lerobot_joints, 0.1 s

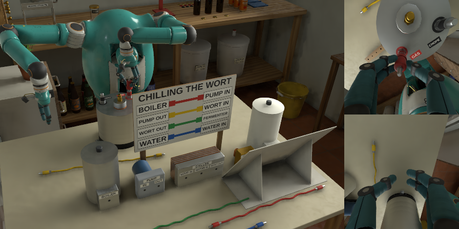R joints 79 98 -79 104 -78 77 18, 391 -453 973, 0 0 -100, -100 -9 0, 21, tips 0 -20 146, 12 19 147, -12 18 146. L joints 103 26 -66 100 -81 97 -34, 343 -62 1052, 1 2 -100, -65 -76 -2, 16, tips 0 17 145, 12 -16 146, -12 -16 146. Torso joints 487. Base. Camera 1815 -509 1877, -76 35 -55, 40 91 2
{"right_j1.pos": 78.9, "right_j2.pos": 98.1, "right_j3.pos": -79.3, "right_j4.pos": 104.4, "right_j5.pos": -78.3, "right_j6.pos": 77.1, "right_j7.pos": 17.6, "right_grip.pos": 17, "right_thumb_x.pos": 0.0, "right_thumb_y.pos": -19.9, "right_thumb_z.pos": 145.5, "right_index_x.pos": 11.5, "right_index_y.pos": 18.5, "right_index_z.pos": 147.0, "right_middle_x.pos": -11.5, "right_middle_y.pos": 18.1, "right_middle_z.pos": 146.2, "left_j1.pos": 102.8, "left_j2.pos": 25.8, "left_j3.pos": -66.3, "left_j4.pos": 99.7, "left_j5.pos": -81.3, "left_j6.pos": 97.0, "left_j7.pos": -34.1, "left_grip.pos": 12, "left_thumb_x.pos": 0.0, "left_thumb_y.pos": 16.5, "left_thumb_z.pos": 144.6, "left_index_x.pos": 11.5, "left_index_y.pos": -16.4, "left_index_z.pos": 145.9, "left_middle_x.pos": -11.5, "left_middle_y.pos": -16.0, "left_middle_z.pos": 146.1, "t1.pos": 487.0, "forward.pos": 0.0, "left.pos": 0.0, "turn_left.pos": 0.0}

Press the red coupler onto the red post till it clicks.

{"right_j1.pos": 78.9, "right_j2.pos": 98.1, "right_j3.pos": -79.3, "right_j4.pos": 104.4, "right_j5.pos": -78.4, "right_j6.pos": 77.1, "right_j7.pos": 17.6, "right_grip.pos": 17, "right_thumb_x.pos": 0.0, "right_thumb_y.pos": -20.1, "right_thumb_z.pos": 145.5, "right_index_x.pos": 11.5, "right_index_y.pos": 18.6, "right_index_z.pos": 146.9, "right_middle_x.pos": -11.5, "right_middle_y.pos": 18.2, "right_middle_z.pos": 146.2, "left_j1.pos": 102.5, "left_j2.pos": 25.7, "left_j3.pos": -66.5, "left_j4.pos": 99.8, "left_j5.pos": -81.6, "left_j6.pos": 96.8, "left_j7.pos": -34.0, "left_grip.pos": 1, "left_thumb_x.pos": 0.0, "left_thumb_y.pos": 5.2, "left_thumb_z.pos": 140.4, "left_index_x.pos": 11.5, "left_index_y.pos": -7.2, "left_index_z.pos": 142.7, "left_middle_x.pos": -11.5, "left_middle_y.pos": -7.4, "left_middle_z.pos": 142.6, "t1.pos": 486.9, "forward.pos": 0.0, "left.pos": 0.1, "turn_left.pos": 0.0}
